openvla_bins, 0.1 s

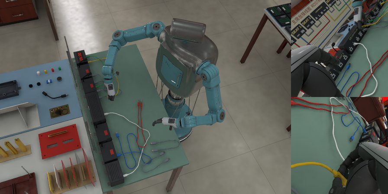R -266 4 2031, -28 54 80, 35 83 -44, 2, tips 18 35 106, 19 58 108, 6 45 62. L 111 191 1803, -33 46 82, 92 34 18, 96, tips 15 12 123, 21 -106 124, 4 -106 125. Base. Camera 1795, 4 -54 -84

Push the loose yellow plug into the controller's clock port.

122 135 134 130 132 129 0 128 128 128 128 128 128 128 128 128 128 128 128 128 128 128 255 128 128 128 128 128 128 128 128 128 128 128 128
